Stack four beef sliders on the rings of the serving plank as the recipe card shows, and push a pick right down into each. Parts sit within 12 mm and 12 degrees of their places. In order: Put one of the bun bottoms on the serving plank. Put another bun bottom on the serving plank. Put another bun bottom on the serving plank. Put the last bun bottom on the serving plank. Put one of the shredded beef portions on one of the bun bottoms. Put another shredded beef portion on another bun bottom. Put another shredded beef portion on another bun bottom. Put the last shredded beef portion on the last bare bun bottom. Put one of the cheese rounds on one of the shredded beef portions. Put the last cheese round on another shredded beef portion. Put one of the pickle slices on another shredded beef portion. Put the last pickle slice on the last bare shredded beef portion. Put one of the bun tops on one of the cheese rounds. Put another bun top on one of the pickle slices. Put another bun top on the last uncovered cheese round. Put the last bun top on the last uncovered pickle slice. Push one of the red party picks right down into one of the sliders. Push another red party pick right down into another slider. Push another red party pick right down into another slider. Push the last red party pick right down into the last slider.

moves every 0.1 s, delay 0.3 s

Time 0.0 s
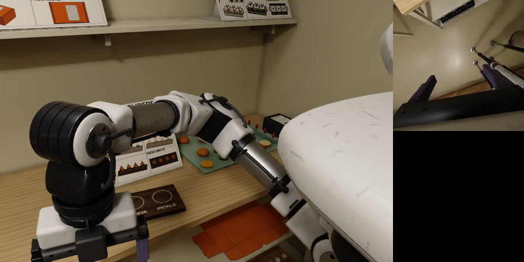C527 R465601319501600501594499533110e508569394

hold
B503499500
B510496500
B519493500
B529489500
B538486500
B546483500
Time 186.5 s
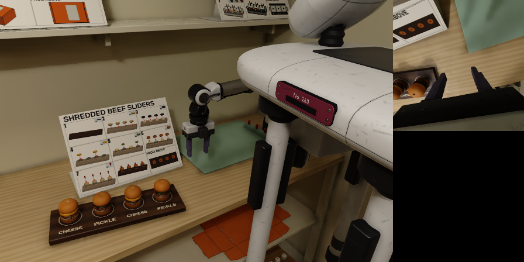C527 R507646488500600500590500543058e590580515

R538500538501505499500
R538501538500505499497
R538500538500505500500
R539500538501505500497
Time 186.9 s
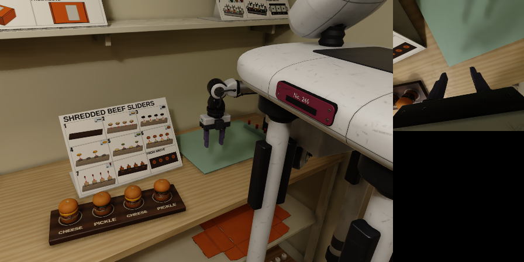C527 R523646505500600500593500536053e612584508

R539500537501505499500
R538500537500505499497
R538500538500505500500
R538500538501505500497
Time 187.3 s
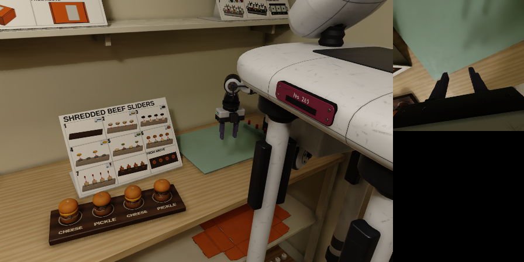C527 R540646522500600500596500528047e626588499

R538500537501505500500
R538500537500505499497
R539500538500505499500
R538500538501505500500
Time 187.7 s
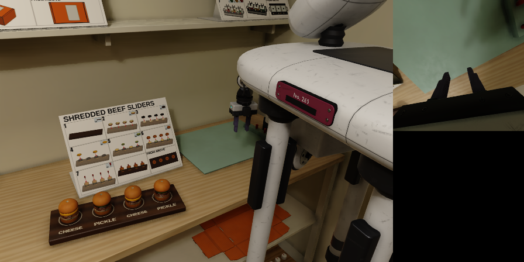C527 R556646539500600500598500521041e633590493

R538501537501505500500
R537503536500505499500
R534507535500504499500
R531510532501503500503
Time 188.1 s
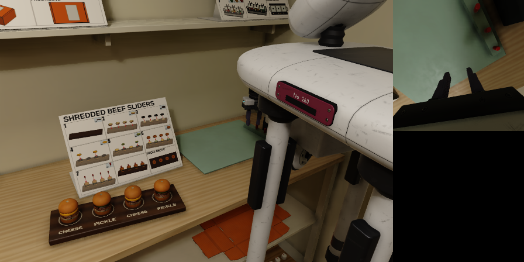C527 R573646556500600499599500514038e635592491

R525514525501502500500
R519516519
R511518512501501499495
R506517507
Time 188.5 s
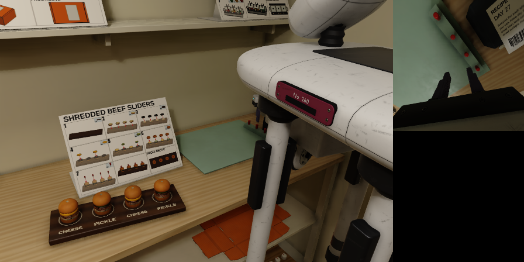C527 R587649571500600499600500508039e633594494

R502510503
R500503501500500500504
R500500500500500500514
hold
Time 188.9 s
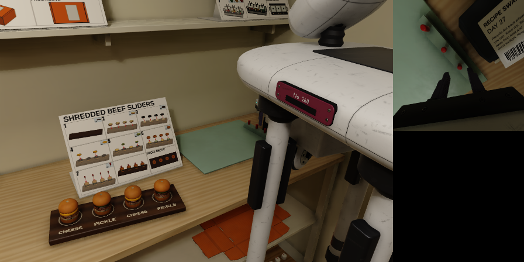C527 R591656576500600500600500507036e632598495

hold
hold
R500500499500500500503
R500500499500500500486
R500500500
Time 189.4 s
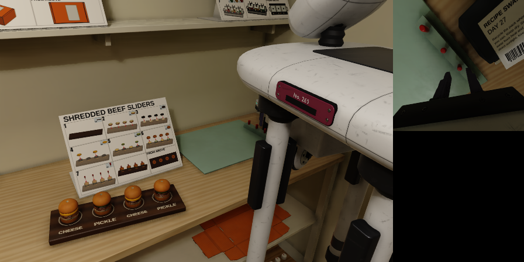C527 R591657576501600500600499507042e632599495

hold
hold
hold
R501507501
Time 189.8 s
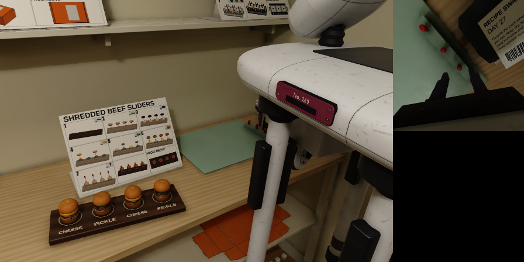C527 R591657576501600500600499507039e632599495

R502513502
R502516502
R501514501
R501512500
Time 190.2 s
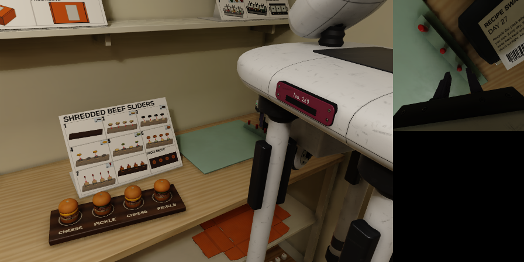C527 R592659576501600500600500507035e632599495

R500509500
R500506500
R500504500
hold
